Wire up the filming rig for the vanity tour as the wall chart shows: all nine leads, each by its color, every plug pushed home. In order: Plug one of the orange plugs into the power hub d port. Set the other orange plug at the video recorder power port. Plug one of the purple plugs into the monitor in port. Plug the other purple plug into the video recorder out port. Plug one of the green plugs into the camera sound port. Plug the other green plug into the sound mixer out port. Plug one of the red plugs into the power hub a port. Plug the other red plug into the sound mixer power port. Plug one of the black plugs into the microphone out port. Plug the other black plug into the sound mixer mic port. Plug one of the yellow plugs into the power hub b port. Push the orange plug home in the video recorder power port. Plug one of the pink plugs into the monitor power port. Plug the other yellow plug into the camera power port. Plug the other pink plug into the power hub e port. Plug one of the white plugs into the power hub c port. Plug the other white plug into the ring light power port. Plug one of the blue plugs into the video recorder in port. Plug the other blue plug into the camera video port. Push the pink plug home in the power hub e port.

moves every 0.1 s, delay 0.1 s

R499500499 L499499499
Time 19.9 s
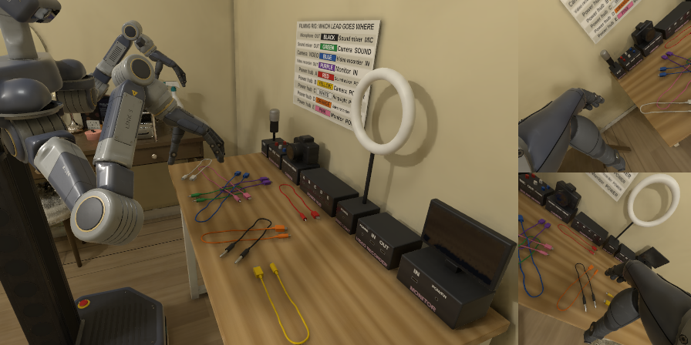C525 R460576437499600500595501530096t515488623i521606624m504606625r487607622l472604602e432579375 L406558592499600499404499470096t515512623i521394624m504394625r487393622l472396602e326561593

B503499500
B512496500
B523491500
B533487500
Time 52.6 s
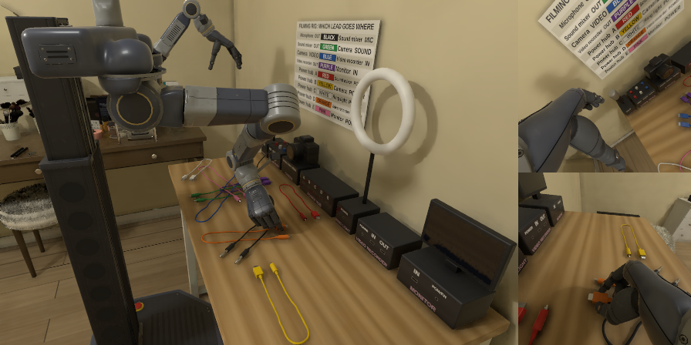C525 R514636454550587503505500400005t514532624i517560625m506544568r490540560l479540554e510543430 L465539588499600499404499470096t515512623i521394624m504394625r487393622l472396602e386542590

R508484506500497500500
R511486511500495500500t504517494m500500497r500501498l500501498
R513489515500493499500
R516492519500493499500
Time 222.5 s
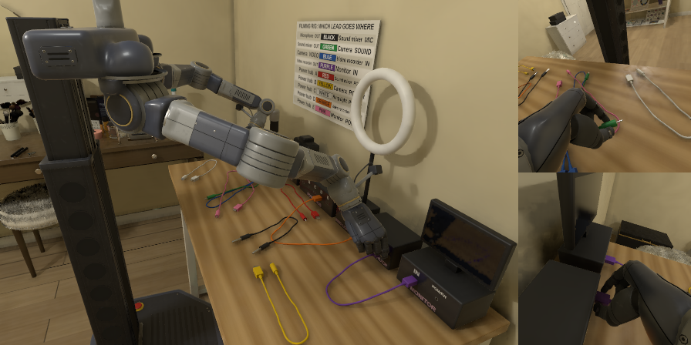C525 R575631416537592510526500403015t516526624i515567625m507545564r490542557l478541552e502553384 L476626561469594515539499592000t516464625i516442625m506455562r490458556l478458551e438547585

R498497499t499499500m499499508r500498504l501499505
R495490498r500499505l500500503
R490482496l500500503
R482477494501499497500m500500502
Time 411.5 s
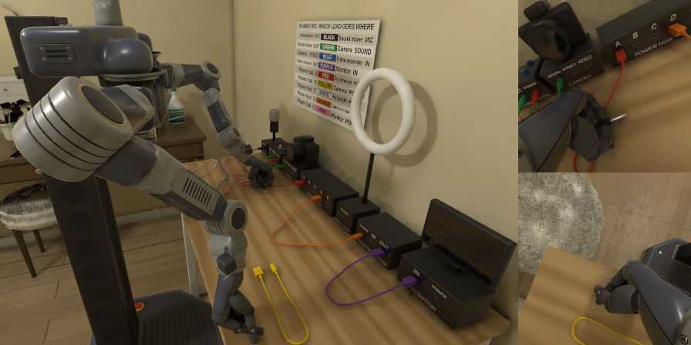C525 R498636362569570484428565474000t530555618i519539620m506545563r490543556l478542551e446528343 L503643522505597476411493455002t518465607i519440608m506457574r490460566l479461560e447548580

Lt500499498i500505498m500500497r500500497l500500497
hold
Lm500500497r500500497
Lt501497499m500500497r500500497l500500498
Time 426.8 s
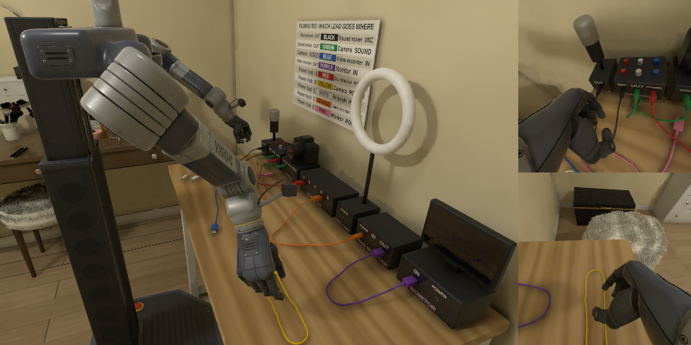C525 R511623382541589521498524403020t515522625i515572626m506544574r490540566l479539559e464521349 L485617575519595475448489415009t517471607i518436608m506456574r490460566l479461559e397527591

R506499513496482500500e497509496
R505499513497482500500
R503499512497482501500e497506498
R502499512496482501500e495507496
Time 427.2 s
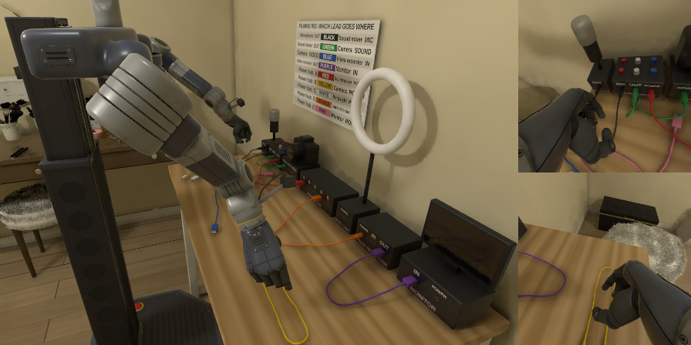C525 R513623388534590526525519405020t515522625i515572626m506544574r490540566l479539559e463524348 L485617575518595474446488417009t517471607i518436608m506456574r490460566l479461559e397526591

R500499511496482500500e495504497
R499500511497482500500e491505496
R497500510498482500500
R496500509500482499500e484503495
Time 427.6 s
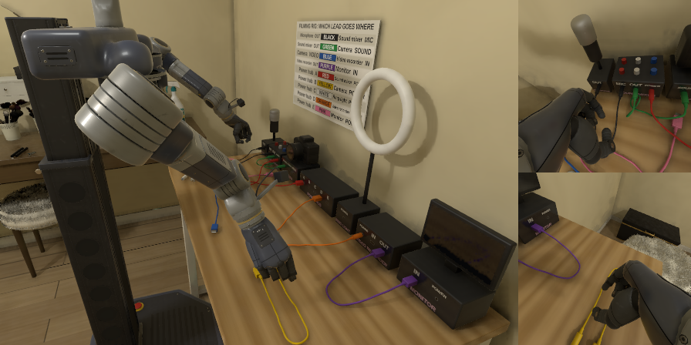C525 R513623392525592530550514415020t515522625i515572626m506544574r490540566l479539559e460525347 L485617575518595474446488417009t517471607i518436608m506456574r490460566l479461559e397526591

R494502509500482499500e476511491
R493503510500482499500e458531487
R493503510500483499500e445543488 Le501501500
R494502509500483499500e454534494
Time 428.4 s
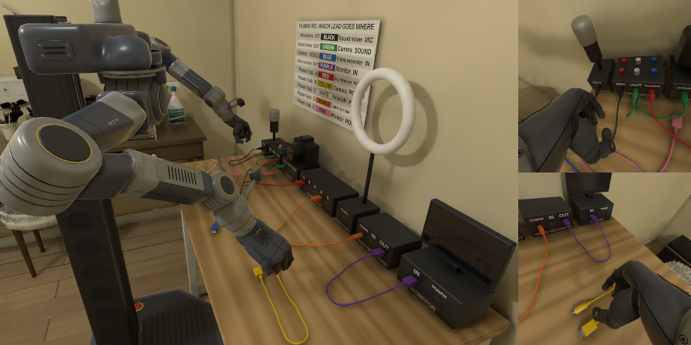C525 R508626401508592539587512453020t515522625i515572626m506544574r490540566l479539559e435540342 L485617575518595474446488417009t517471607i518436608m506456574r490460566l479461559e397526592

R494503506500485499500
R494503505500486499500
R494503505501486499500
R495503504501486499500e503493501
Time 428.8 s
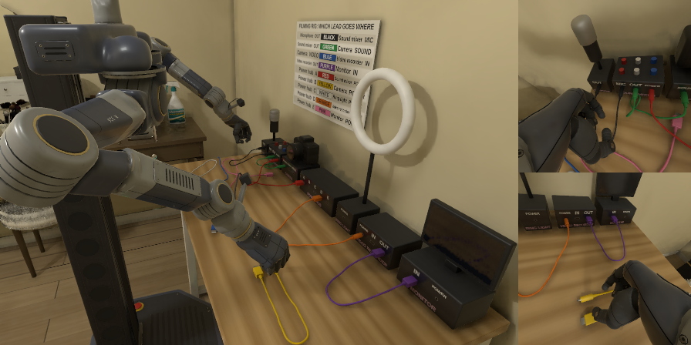C525 R505628403501592540596511474020t515522625i515572626m506544574r490540566l479539559e435536342 L485617575518595474446488417009t517471607i518436608m506456574r490460566l479461559e397526592

R495503503500487499500e501495500
R495502503500488499500e502495500
R495502502501488499500
R496503502501489498500e504495500
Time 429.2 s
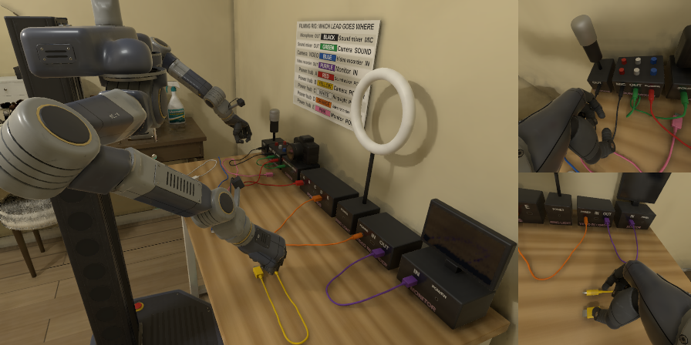C525 R503629405494591540599509493020t515522625i515572626m506544574r490540566l479539559e437533342 L485617575518595474446488417009t517471607i518436608m506456574r490460566l479461559e397526591

R496503502500489498500
R495502502500489499500
R495502501501489499500
R495503501501490499500
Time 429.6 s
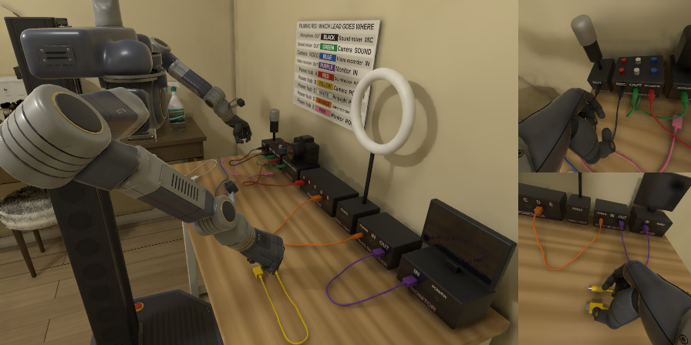C525 R501630405490591539599507510020t515522625i515572626m506544574r490540566l479539559e441529342 L485617575518595474446488417009t517471607i518436608m506456574r490460566l479461559e397526591

R495503501501490498500
R496503500500490498500
R497502500500490499500e518490504
R497502500500491499500
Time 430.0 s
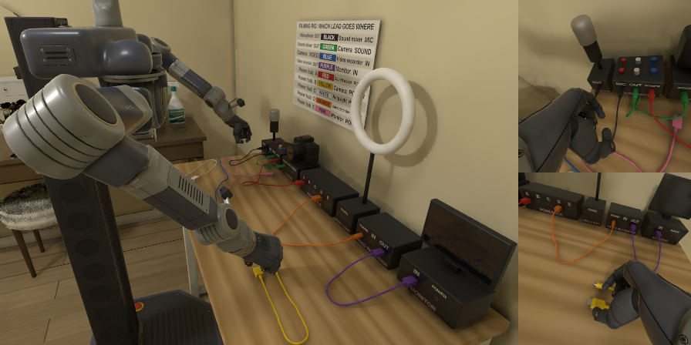C525 R500632406485591538597505525020t515522625i515572626m506544574r490540566l479539559e447526343 L485617575518595474446488417009t517471607i518436608m506456574r490460566l479461559e397526591

R498501500501494499500
hold
R498499500500500500500
hold
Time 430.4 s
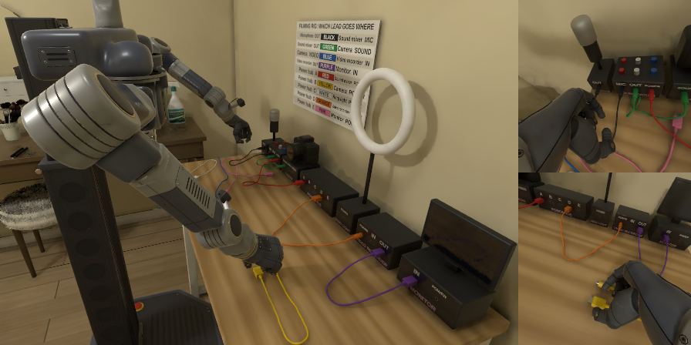C525 R499632406484591538595504530020t515522625i515572626m506544574r490540566l479539559e449525344 L485617575518595474446488417009t517471607i518436608m506456574r490460566l479461559e397526591

hold
R500503499
R500507499
R500511499500500499500
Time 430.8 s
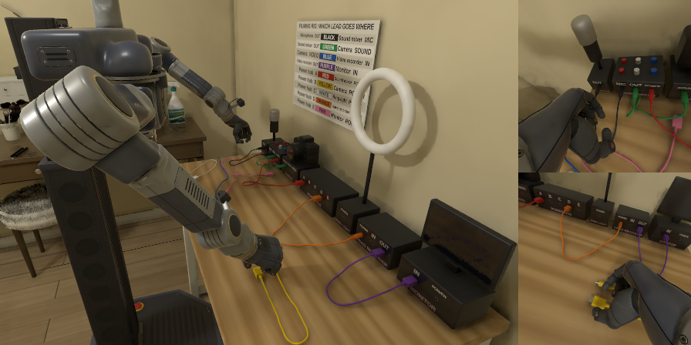C525 R500633406484591538595504530020t515522625i515572626m506544574r490540566l479539559e449527344 L485617575518595474446488417009t517471607i518436608m506456574r490460566l479461559e397526591

R499514499
R499512499500499499500e494517497
R499507500
R500503499
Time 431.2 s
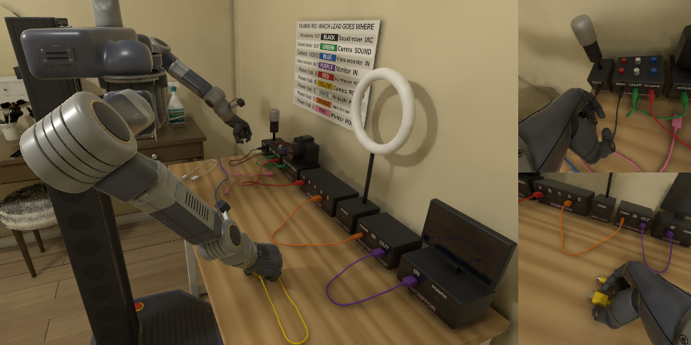C525 R500638405485591538595503531020t515522625i515572626m506544574r490540566l479539559e447533343 L485617575518595474446488417009t517471607i518436608m506456574r490460566l479461559e397526591

hold
hold
Rt500506500i500495500
hold
Rt500506500i500494500
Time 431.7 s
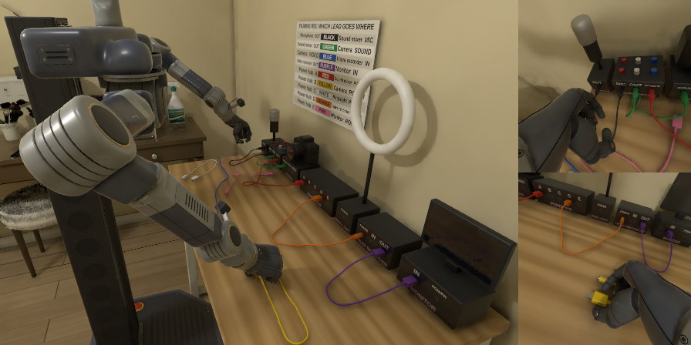C525 R500639405485591538595503531015t516526625i515569626m506544574r490540566l479539559e447533343 L485617575518595474446488417009t517471607i518436608m506456574r490460566l479461559e397526591

Rt499505500i500494500
Rt499505500i500494500
Rt499505500i500493500
Rt500505500i500493500
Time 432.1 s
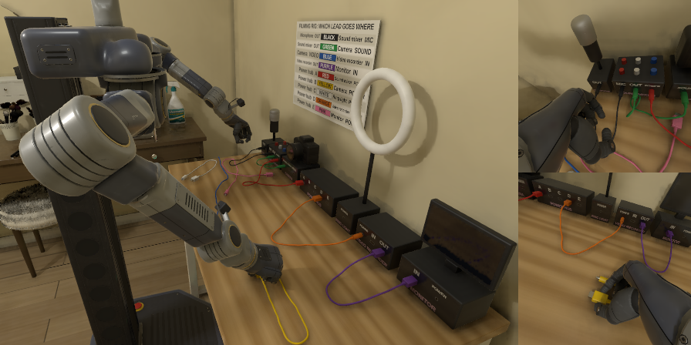C525 R500638405485592538595503531007t515531625i515564626m506544574r490540566l479539559e447533343 L485617575518595474446488417009t517471607i518436608m506456574r490460566l479461559e397526591

Rt500502499i500496499
Rt501513496i502486495m500500499r500500498l500500499
Rt503524490i505475489m500500497r500500497l500500497
Rt503528489i505474488
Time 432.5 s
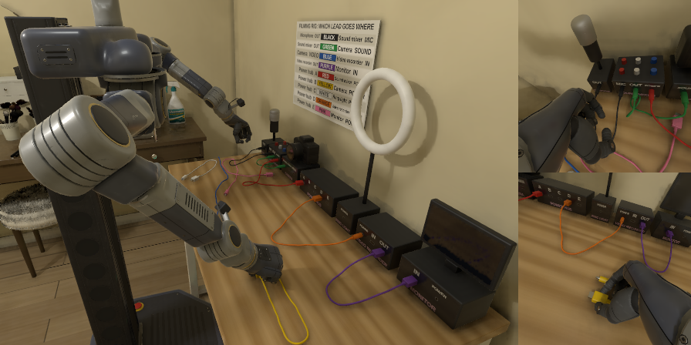C525 R500639405485592537595503531005t515532624i516561626m506544573r490540564l479539558e447533343 L485617575518595474446488417009t517471607i518436608m506456574r490460566l479461559e397526591

Rt502520493i502482493m500500497r500500497l501501497
Rt502514496i500486495m500500497r500500497l501501498
R499500500m500500497l501501498
Rm500500497r500500497l500500498
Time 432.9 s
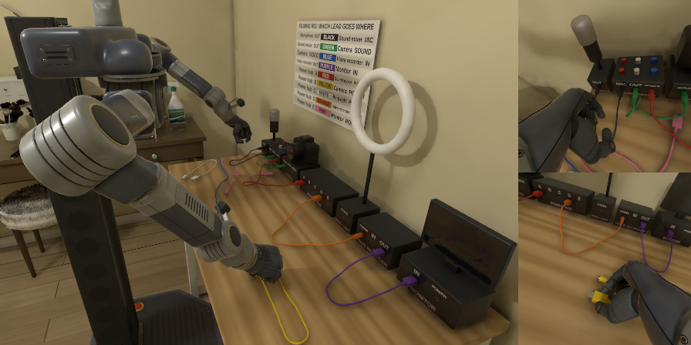C525 R500639405485591537595503531005t515532625i515561626m507544569r490540561l479540555e447533343 L485617575518595474446488417009t517471607i518436608m506456574r490460566l479461559e397526591

Rt502515495m500500497l500500498
Rm500500497r500501497l500500498
Rm500500497l500500498
R500499500500501500500m500500497r500501498l500501498
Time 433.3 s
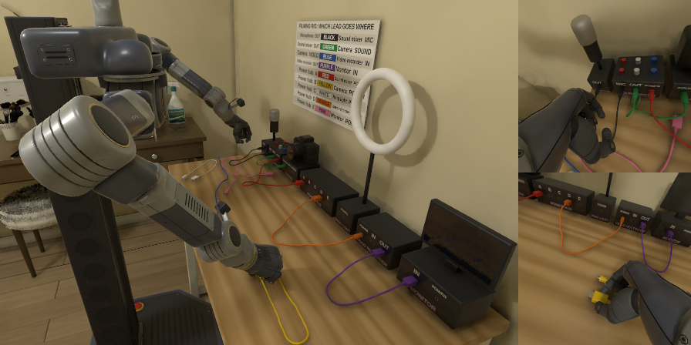C525 R500639405485592537595503531005t515532624i515561626m507544565r490541558l479540552e447533343 L485617575518595474446488417009t517471607i518436608m506456574r490460566l479461559e397526591

R501497501r500501498
R502495501499501501500
R502494501498502502500
R502494501498502502500m500501499r499502499
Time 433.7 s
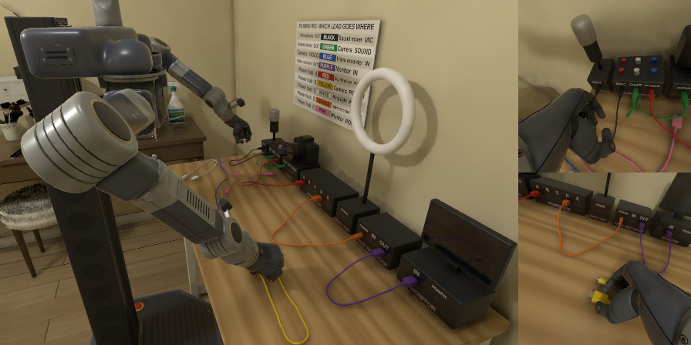C525 R501637406484592536596505529005t515532624i515561626m507544564r490542556l479541551e448531343 L485617575518595474446488417009t517471607i518436608m506456574r490460566l479461559e397526591

R502493501497502502500
R504492502497503503500
R506492502497504503500
R506493504497505503500e511492504
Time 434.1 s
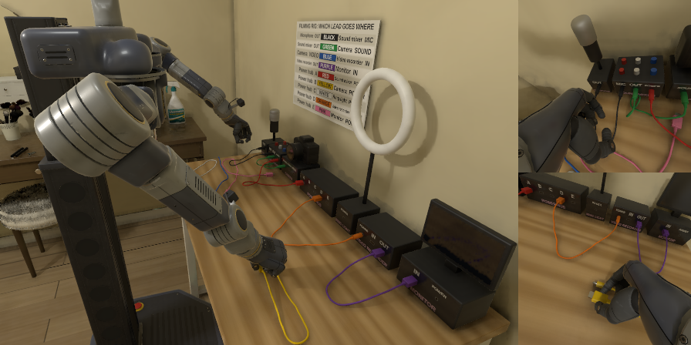C525 R503634406482593533597510524005t515532624i515561626m507545563r490543556l478541551e453526345 L485617575518595474446488417009t517471607i518436608m506456574r490460566l479461559e397526591

R506493505497507504500e508496503
R507493508497508505500
R508493512496509505500
R508493516496511505500e508512500
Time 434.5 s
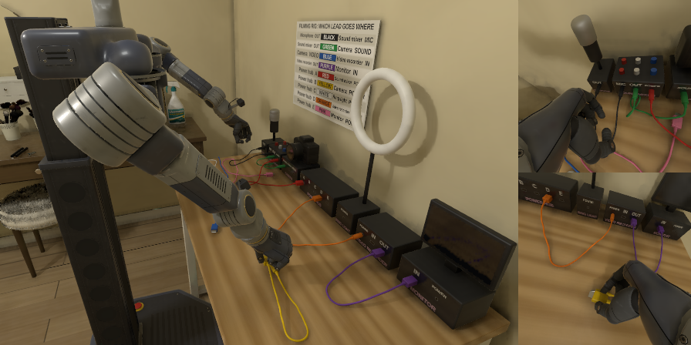C525 R506631410479593531598518511005t515532624i515561626m507545563r490543556l478541551e458525346 L485617575518595474446488417009t517471607i518436608m506456574r490460566l479461559e397526591

R507493519496512505500
R507494522496512506500
R508494526496513506500t502516495i503485495
R509493530497515504500t502519493i503482493
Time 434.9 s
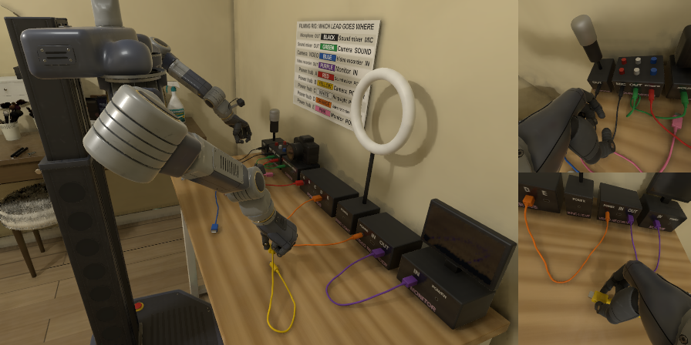C525 R509628420477593529596527491005t515533624i516561626m507545563r490543556l478541551e465533348 L485617575518595474446488417009t517471607i518436608m506456574r490460566l479461559e397526591

R509493532498517501500t503522492i504479492
R509494536499518499500t503525490i504476490
R508494541499519498500t503528489i504473488
R507494544499519498500t504530487i504470486e548525541
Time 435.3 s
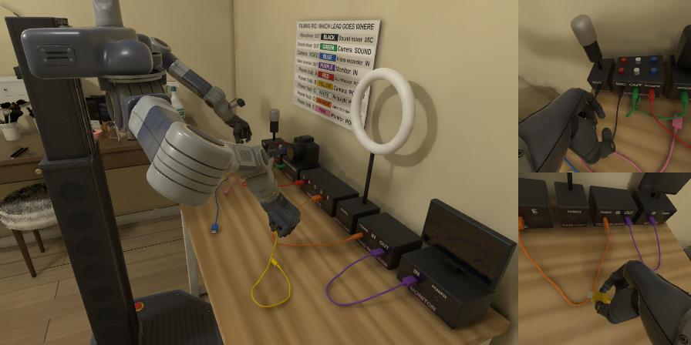C525 R514625436485593533590527465004t515533624i516561626m507545563r490543556l478541551e480547357 L485617575518595474446488417009t517471607i518436608m506456574r490460566l479461559e397526591

R507495545499519498500i505471486
R506497545499519498500
R504498544499519497500
R503500541499517495500
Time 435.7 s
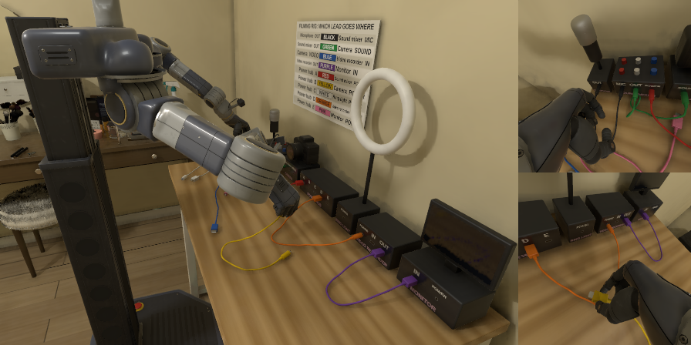C525 R517624457498594534577523440004t514534624i516561626m507545563r490543556l478541551e499557380 L485617575518595474446488417009t517471607i518436608m506456574r490460566l479461559e397526591

R502503540499516493500
R502504539498515493500t505526489i505473488e518508561
R503504537498515493500t504518494i503481493l500501499e516495563
R503504534499514493500t503515495i502485495e512487559
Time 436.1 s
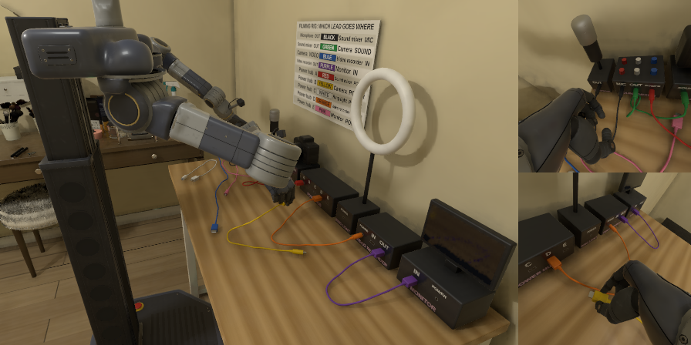C525 R519626474515594530562514423004t515533624i515561625m507545563r490543556l478542551e507560407 L485617575518595474446488417009t517471607i518436608m506456574r490460566l479461559e397526591

R504504531499512494500t502518493i503482493
R505503528499511495500t502517494i503483494e498500545
R505503525499510495500t501514496i502486495e496497542
R506503522499508496500l500500501e496493536
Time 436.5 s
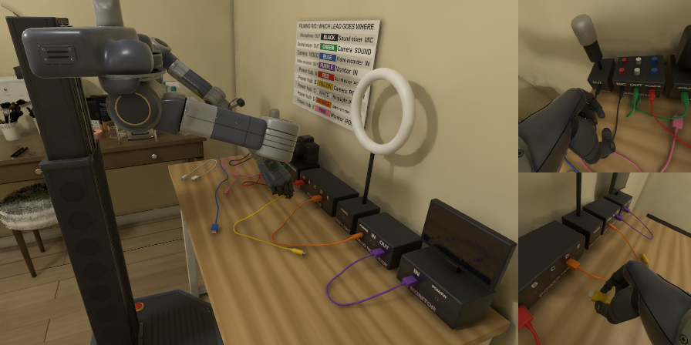C525 R522628487528593524548508413005t516533624i516561626m507545563r490544556l478542550e508558428 L485617576518595474446488417009t517471607i518436608m506456574r490460566l479461559e397526591

R507503518499506497500
R508502516500505498500
R508503514500504498500 L499499498
R508503512499503498500
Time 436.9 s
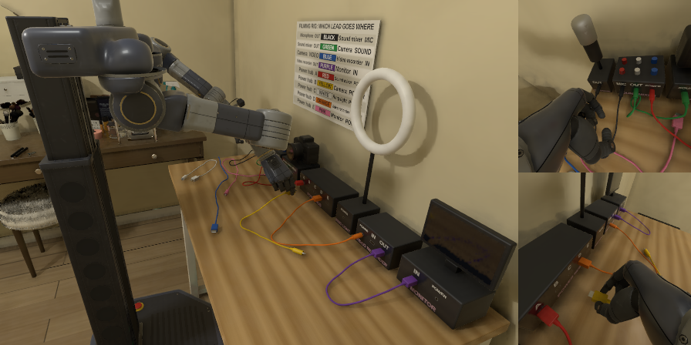C525 R526629495533592520541505409005t515533624i515561625m507545563r489544556l478542551e505558439 L485617575518595474446488417009t517471607i518436608m506456574r490460566l479461559e397526591

R507502510499503498500
R506501508
R505501506500501499500
R504501504500502499500
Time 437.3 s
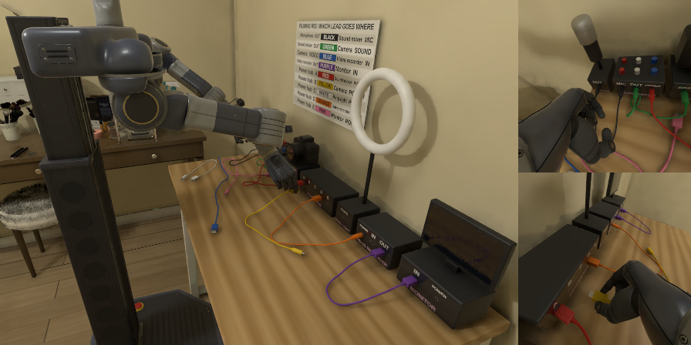C525 R529630499536592517538503408005t515533624i515561625m507545563r489544556l478542551e503558445 L485617575518595474446488417009t517471607i518436608m506456574r490460566l479461559e397526591

R503501502
R501500501
hold
hold
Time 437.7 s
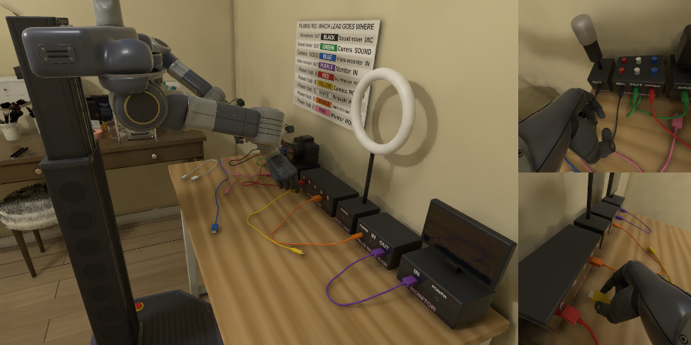C525 R530631500536592517537503407005t515533624i515561625m507545563r489544556l478542551e502559446 L485617575518595474446488417009t517471607i518436608m506456574r490460566l479461559e397526591

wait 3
R499499498
hold
R500499498
hold
hold
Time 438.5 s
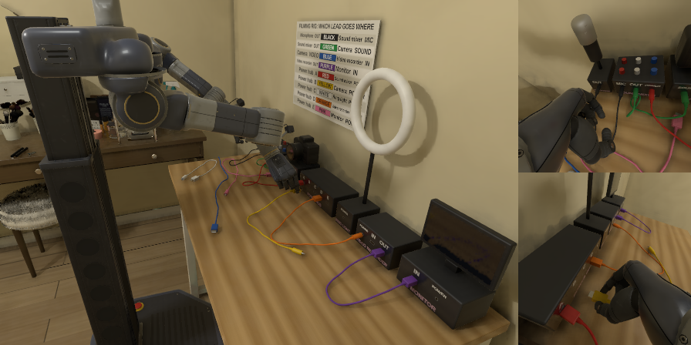C525 R530631500537592517537503407005t515533624i515561625m507545563r489544556l478542551e503559446 L485617575518595474446488417009t517471607i518436608m506456574r490460566l479461559e397526591

R503499501500500501500
R507499502499500502500
R510499503
R510499503
